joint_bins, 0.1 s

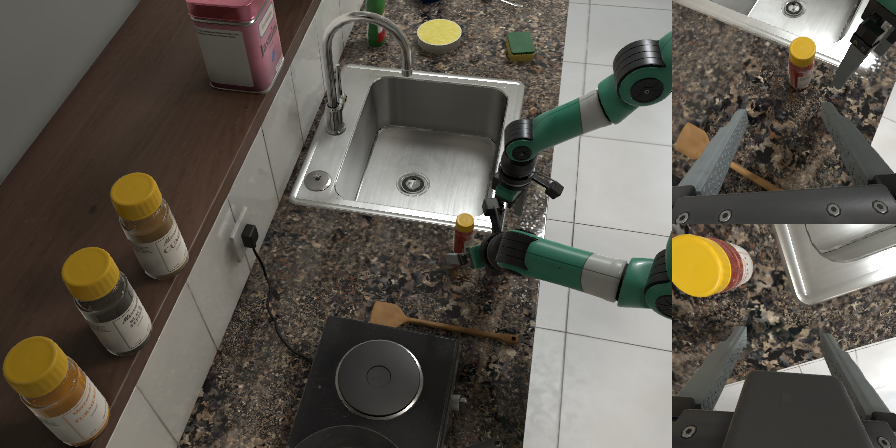R joints -31 40 15 0 -55 31, 336 3 72, 0 0 -100, 0 -100 0, 80. L joints 11 -10 94 -149 58 -55, 332 153 137, 52 -35 -78, -56 -83 0, 80. Torso joints 604. Base. Camera -49 882 1224, 46 -44 -77, -76 -64 -8

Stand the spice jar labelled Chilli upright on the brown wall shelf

128 128 129 128 128 128 255 128 128 128 128 128 128 255 128 131 133 119
